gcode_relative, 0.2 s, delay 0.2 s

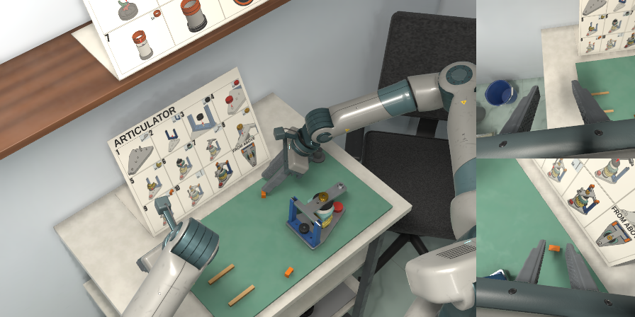R 653 -344 73, 41 29 -87, 58 -82 0, 37. L 615 117 343, 55 -12 -83, -22 -98 0, 60. Camera 38 586 1522, 39 -51 -77, -81 -59 -2

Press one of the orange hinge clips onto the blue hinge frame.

T1 G91 G1 X1.7 Y1.2 Z-9.9
